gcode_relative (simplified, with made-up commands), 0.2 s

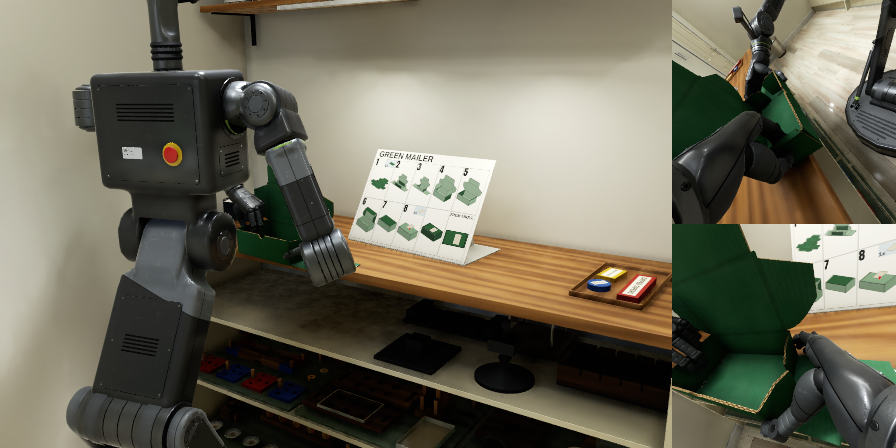R 379 -109 849, 26 77 -59, 95 -32 0, 96, tips 15 -18 116, 21 123 113, 4 123 114, -13 124 111, -29 119 90. L 437 89 868, 7 -7 -100, 31 95 -5, 3, tips 16 -39 122, 23 -57 124, 7 -57 124, -10 -41 59, -21 -40 54. Base. Camera -1172 -860 1367, 89 37 -25, 38 -93 -3

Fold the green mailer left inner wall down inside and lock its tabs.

T2 G91 G1 X0.0 Y0.0 Z0.0 A0.0 B0.0 C0.0 S0.0
T2 M100 (thumb) 0.1 -1.5 -0.7
T2 M100 (ring) 0.1 -0.6 -2.2
T2 M100 (little) -0.4 -1.1 -0.9
